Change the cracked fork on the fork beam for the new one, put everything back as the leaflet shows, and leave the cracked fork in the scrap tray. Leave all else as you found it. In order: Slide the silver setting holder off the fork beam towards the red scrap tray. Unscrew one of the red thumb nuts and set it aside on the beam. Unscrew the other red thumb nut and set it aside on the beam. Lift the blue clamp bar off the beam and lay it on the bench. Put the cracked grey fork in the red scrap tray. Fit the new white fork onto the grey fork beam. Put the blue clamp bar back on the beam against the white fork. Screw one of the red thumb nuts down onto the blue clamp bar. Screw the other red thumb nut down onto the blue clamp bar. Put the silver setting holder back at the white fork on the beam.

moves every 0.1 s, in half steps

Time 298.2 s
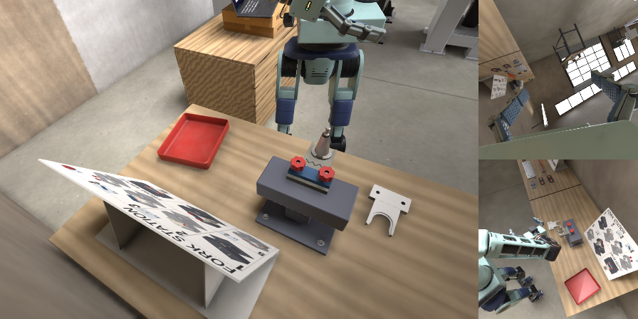C550 R567555390595528492514481597138e534474450

hold
hold
R503496497499502497500
R510492492499502493500
R517488488499504488500
R520482481499508484500
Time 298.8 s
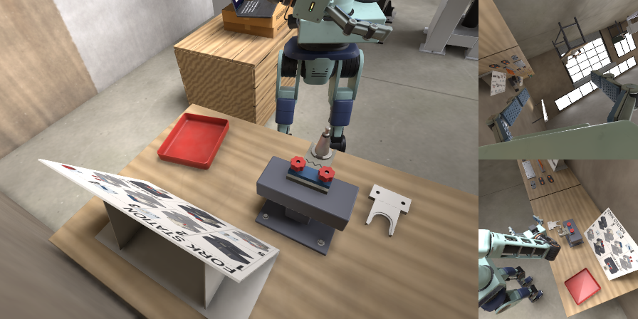C550 R569554388597524490515481597138e534474450

R524476476498510479500
R529470471497512477500
R530464468497514472500e484510497
R527458464497516468500
R521452459499520464500
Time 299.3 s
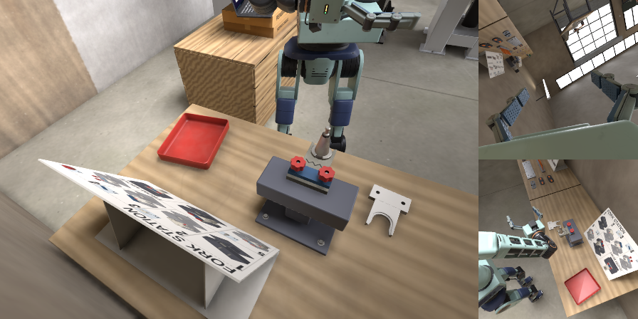C550 R577543379597497476522478595138e531477448

R519448454500522461500
R513446453502524457500e477518494
R501444450501526454500e472520494
R488444448504530453500e473520492
R479448446507532451500e475520493
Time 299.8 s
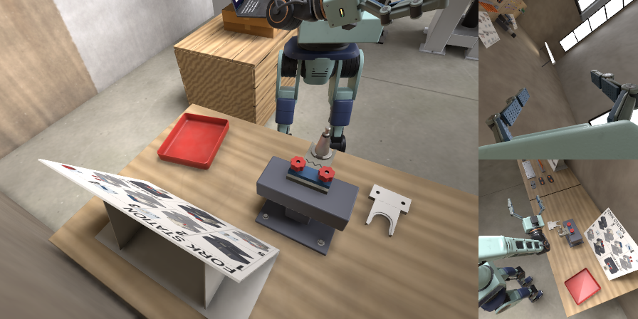C550 R578530367583464457532466589138e525481446

R466456449507534451500e475524493
R453464450510536450500e472524494
R441474451513538447500e472524494
R434490457517538448500e472526494
R428504460521538450500e474526495
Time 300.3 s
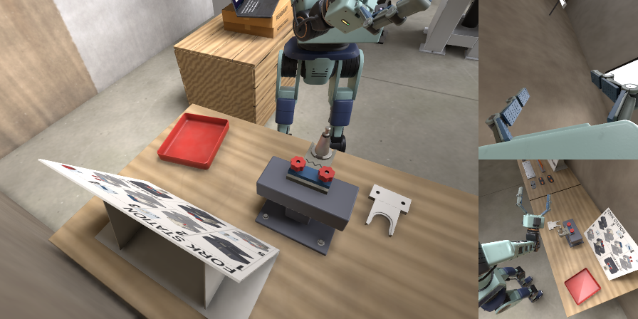C550 R563522352535441428536437569138e518487445

R424516465523536451500e477528494
R422532469524536452500e479526493
R425546472525534450500e480526491
R431554477527532451500e483526488
R433564483527532451500e483522488
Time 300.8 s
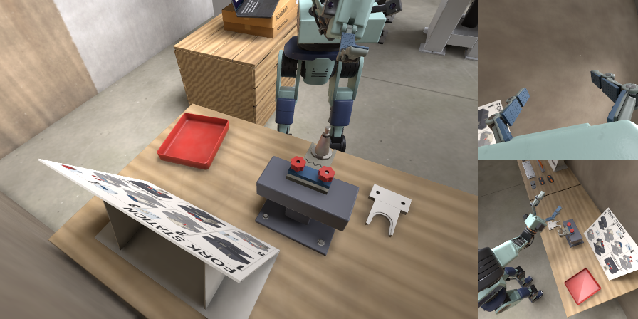C550 R543533345484456412519411542138e512494443

R441572489527530451500e489522486
R449580492528528449500e491520487
R455584497526526448500e490518489
R460586501524524447500e491518491
R467588505523524445500e492516494
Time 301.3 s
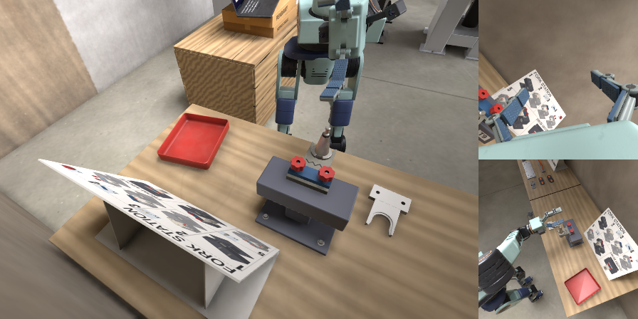C550 R530555344450493414480404519138e509500439

R476588509521524439500e490514498
R485586513518522438500e487514500
R493580515514524436500e485514504
R502574514511524433500e486514507
R513568515509524433500e485512509
